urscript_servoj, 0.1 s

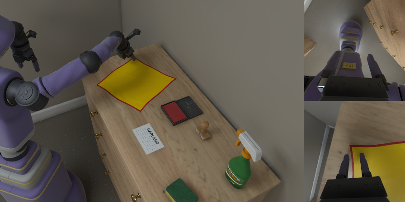R joints -54 136 42 58 108 -52 28, 536 -365 888, 45 -17 -88, -35 -94 0, 26. L joints 120 8 -69 114 119 -102 113, 225 -35 988, 0 0 -100, 0 -100 0, 68. Torso joints 235. Camera -471 -773 1756, 65 19 -74, 30 -95 1
servoj([-0.9364, 2.3653, 0.7323, 1.0099, 1.8836, -0.9059, 0.4974]) # right
rq_move(156) # right
servoj([2.0963, 0.1438, -1.1964, 1.9912, 2.0809, -1.7857, 1.9725]) # left
rq_move(0) # left
set_torso([0.235])

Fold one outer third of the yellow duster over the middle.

servoj([-0.9621, 2.3739, 0.7408, 0.9817, 1.8922, -0.8923, 0.4830]) # right
servoj([2.0960, 0.1441, -1.1966, 1.9923, 2.0809, -1.7851, 1.9731]) # left
